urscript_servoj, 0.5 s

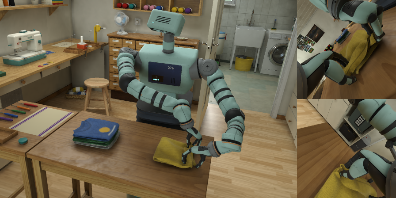R joints 98 3 -84 66 106 -60 9, 427 214 18, -1 -17 -98, 3 98 -17, 2, tips 11 27 105, 15 40 105, 3 43 106. L joints 49 41 -14 68 131 -109 -42, 553 228 19, -1 -25 -97, 3 97 -25, 40, tips 13 -14 104, 18 -67 105, 4 -67 105. Torso joints 190. Base. Camera 1459 247 689, -89 -22 -40, -26 96 5
servoj([1.7026, 0.0554, -1.4702, 1.1432, 1.8557, -1.0413, 0.1535]) # right
rq_move(249) # right
set_thumb([0.011, 0.027, 0.105]) # right
set_index([0.015, 0.040, 0.105]) # right
set_middle([0.003, 0.043, 0.106]) # right
servoj([0.8502, 0.7074, -0.2467, 1.1852, 2.2811, -1.9070, -0.7352]) # left
rq_move(128) # left
set_thumb([0.013, -0.014, 0.104]) # left
set_index([0.018, -0.067, 0.105]) # left
set_middle([0.004, -0.067, 0.105]) # left
set_torso([0.190])
set_base([0.000, 0.000, 0.0000])

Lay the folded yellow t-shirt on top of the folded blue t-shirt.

servoj([1.6993, 0.0554, -1.4688, 1.1384, 1.8576, -1.0409, 0.1466]) # right
rq_move(255) # right
set_thumb([0.014, 0.046, 0.099]) # right
set_index([0.016, 0.030, 0.101]) # right
set_middle([0.003, 0.037, 0.103]) # right
servoj([0.8382, 0.6861, -0.2392, 1.1803, 2.2664, -1.8844, -0.7528]) # left
rq_move(169) # left
set_thumb([0.013, -0.018, 0.104]) # left
set_index([0.018, -0.058, 0.105]) # left
set_middle([0.004, -0.058, 0.105]) # left
